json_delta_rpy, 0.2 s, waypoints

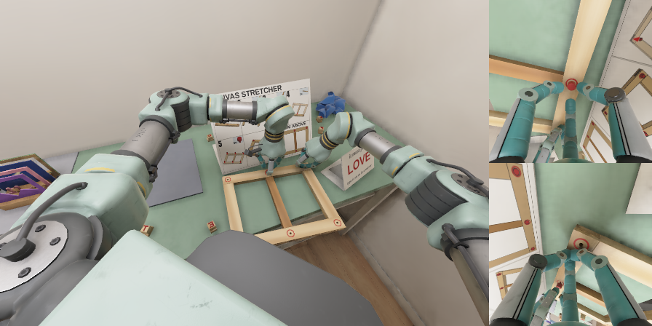R 619 51 882, 1 38 -92, -88 -43 -19, 0, tips 0 -6 146, 4 3 146, -6 2 147. L 527 152 905, 0 0 -100, 12 99 0, 25, tips 0 20 147, 18 -10 147, -18 -10 146. Base. Head 27 48. Camera 95 36 1421, 59 30 -75, 45 -89 0

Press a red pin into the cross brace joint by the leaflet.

{"right": {"position": {"x": -0.8, "y": 0.3, "z": -7.8}, "rotation": {"roll": -0.3, "pitch": 0.2, "yaw": 0.0}, "grip": 0.34, "thumb": {"thumb_x": 0.0, "thumb_y": 28.9, "thumb_z": -22.1}, "index": {"index_x": -35.0, "index_y": -21.2, "index_z": -36.0}, "middle": {"middle_x": 37.2, "middle_y": -20.1, "middle_z": -37.7}}, "left": {"position": {"x": 0.3, "y": -4.5, "z": -2.4}, "rotation": {"roll": 0.0, "pitch": 0.1, "yaw": 0.0}, "grip": 0.11, "thumb": {"thumb_x": 0.0, "thumb_y": -4.5, "thumb_z": -0.2}, "index": {"index_x": -4.0, "index_y": 3.0, "index_z": 0.0}, "middle": {"middle_x": 3.8, "middle_y": 1.9, "middle_z": -0.1}}}
